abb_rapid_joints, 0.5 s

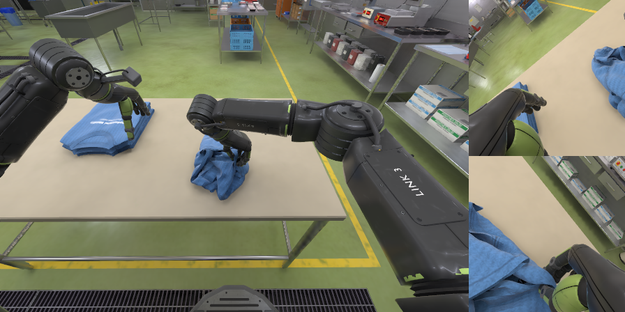R joints 93 0 -97 73 -105 108 -40, 512 2 901, -3 11 -99, 36 -93 -11, 0, tips 17 45 121, 23 59 126, 4 56 124, -13 52 122, -27 54 109. L joints 74 53 -48 104 61 -92 39, 536 282 1025, 0 0 -100, -100 0 0, 96, tips 15 12 123, 21 -106 124, 4 -106 125, -13 -107 122, -28 -104 102. Torso joints 364. Base. Head 0 46. Camera 104 2 1334, 69 0 -72, 0 -100 0
T_ROB_R: MoveAbsJ [92.8,0.3,-96.9,73.1,-105.3,107.6,-40.5], vmax, fine, tool0;
T_ROB_R: g_MoveTo 0.0;
T_ROB_R: Set_thumb [16.5,45.3,121.4];
T_ROB_R: Set_index [23.5,58.8,126.0];
T_ROB_R: Set_middle [4.5,56.1,124.5];
T_ROB_R: Set_ring [-12.6,52.1,121.9];
T_ROB_R: Set_little [-27.4,53.9,109.4];
T_ROB_L: MoveAbsJ [73.6,53.3,-48.4,103.7,60.9,-91.7,38.7], vmax, fine, tool0;
T_ROB_L: g_MoveTo 96.0;
T_ROB_L: Set_thumb [15.0,12.0,123.1];
T_ROB_L: Set_index [21.1,-105.6,124.2];
T_ROB_L: Set_middle [4.0,-106.2,125.3];
T_ROB_L: Set_ring [-12.6,-106.9,121.5];
T_ROB_L: Set_little [-28.2,-104.4,102.2];
Set_torso [364.1];
Set_base [0.0,0.0,0.0];
Set_head [-0.1,45.9];

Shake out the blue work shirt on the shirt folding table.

T_ROB_R: MoveAbsJ [101.6,10.6,-104.6,87.2,-106.9,99.0,-53.8], vmax, fine, tool0;
T_ROB_R: Set_thumb [19.0,68.3,109.4];
T_ROB_R: Set_index [20.2,39.3,117.9];
T_ROB_R: Set_middle [4.9,49.4,121.3];
T_ROB_R: Set_little [-27.4,52.9,109.4];
T_ROB_L: MoveAbsJ [73.6,53.4,-48.3,103.6,60.9,-91.7,38.6], vmax, fine, tool0;
Set_torso [363.3];
